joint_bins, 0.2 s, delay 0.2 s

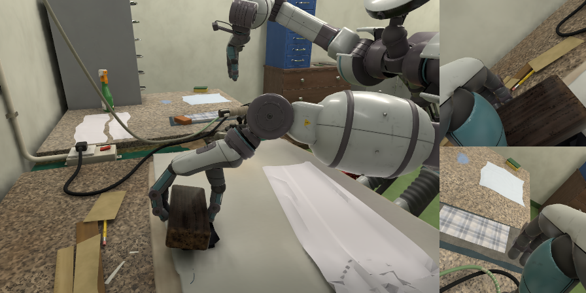R joints 167 46 -121 111 -78 116 -23, 647 -306 232, -1 1 -100, -23 -97 -1, 52, tips 22 21 153, 30 94 154, 6 94 154. L joints 109 50 -68 82 58 -52 22, 977 336 61, 22 2 -97, -96 20 -21, 72, tips 21 -10 153, 29 -102 154, 5 -102 154. Torso joints 283. Camera 1053 833 402, -27 -89 -37, -96 29 -2

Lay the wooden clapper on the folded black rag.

128 128 128 128 128 128 128 113 128 128 128 128 128 128 128 128 128 126 130 128 133 125 127 132 122 127 128 128 128 128 128 128 128 128 128
